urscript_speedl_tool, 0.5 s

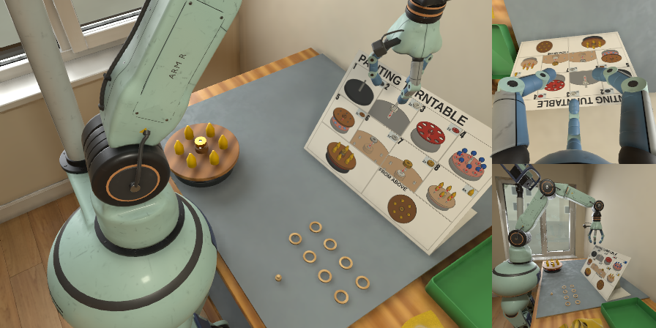R 297 506 637, 0 100 0, -3 0 100, 60, tips 0 -38 147, 33 19 147, -33 19 147. Base. Camera 844, -1 76 65, 100 1 0

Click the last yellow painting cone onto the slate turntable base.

halt
